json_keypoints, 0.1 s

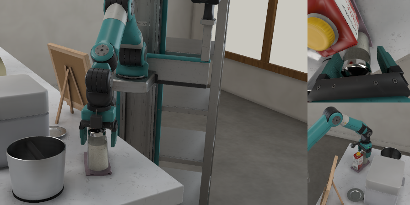R 761 -59 1021, 0 0 -100, -14 99 0, 80. Camera 1817 310 1524, -93 -18 -32, -21 98 5
{"arm": {"points": [761.8, -58.3, 1141.1, 768.2, -108.3, 1021.2, 754.4, -9.1, 1021.0]}}

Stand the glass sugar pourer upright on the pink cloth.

{"arm": {"points": [761.0, -58.1, 1150.4, 767.5, -108.1, 1030.6, 753.9, -9.0, 1030.3]}}
